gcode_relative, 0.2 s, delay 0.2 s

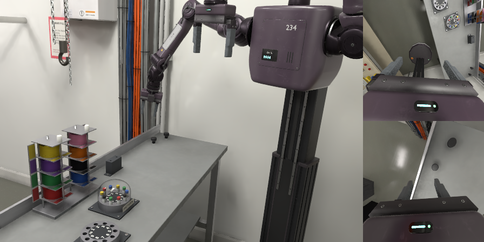R 155 -711 977, 5 -18 -98, -74 66 -15, 56. L 443 -31 1363, 0 0 -100, 0 -100 0, 110. Base. Camera 1109 580 1424, -65 -70 -29, -74 67 6

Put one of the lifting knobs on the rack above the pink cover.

T1 G91 G1 X-12.0 Y1.1 Z-26.5 A3.0 B2.1 C19.4 S56.4
